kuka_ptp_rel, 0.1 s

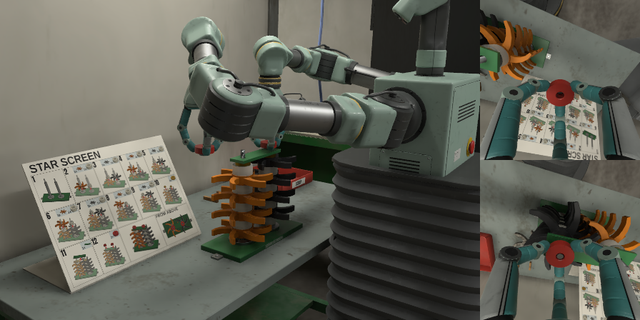R joints 103 -4 -82 90 -118 119 161, 402 115 1038, 0 0 -100, 28 96 0, 38, tips 0 -26 146, 24 14 146, -24 12 146. L joints 106 70 -78 111 -134 147 126, 392 391 1078, 0 0 -100, -76 65 0, 37, tips 0 27 146, 23 -13 146, -23 -13 146. Torso joints 330. Base. Camera -348 1234 1331, 59 -77 -25, -80 -61 1

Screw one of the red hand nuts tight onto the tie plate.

R: PTP_REL {A1 0.98, A2 0.01, A3 -1.13, A4 -0.07, A5 1.78, A6 -1.60, A7 -11.97}
R: GRIP(40.9)
R: SET_thumb({thumb_x 0.0, thumb_y -1.6, thumb_z 0.3})
R: SET_index({index_x 1.2, index_y 0.9, index_z 0.2})
R: SET_middle({middle_x -1.3, middle_y 1.0, middle_z 0.3})
L: GRIP(21.6)
